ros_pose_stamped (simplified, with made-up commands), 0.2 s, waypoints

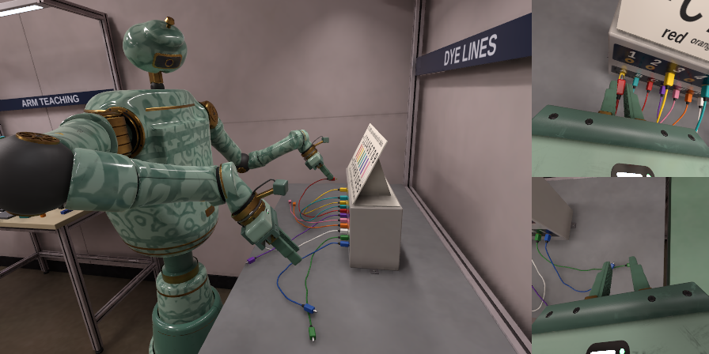R 446 -236 205, 60 16 -78, 26 -97 0, 30. L 503 427 173, 61 6 -79, 9 -100 -1, 13. Base. Camera 538 -751 528, -25 93 -28, 97 24 -8
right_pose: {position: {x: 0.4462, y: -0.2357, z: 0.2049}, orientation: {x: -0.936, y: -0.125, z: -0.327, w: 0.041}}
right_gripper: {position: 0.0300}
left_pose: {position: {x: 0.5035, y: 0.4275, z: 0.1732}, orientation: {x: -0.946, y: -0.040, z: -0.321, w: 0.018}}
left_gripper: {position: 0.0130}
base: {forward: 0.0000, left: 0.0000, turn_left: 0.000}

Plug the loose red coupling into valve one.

right_pose: {position: {x: 0.4466, y: -0.2356, z: 0.2048}, orientation: {x: -0.936, y: -0.125, z: -0.326, w: 0.041}}
left_pose: {position: {x: 0.5236, y: 0.4222, z: 0.1588}, orientation: {x: -0.947, y: -0.002, z: -0.321, w: 0.005}}
left_gripper: {position: 0.0000}
base: {forward: 0.0001, left: 0.0000, turn_left: 0.000}
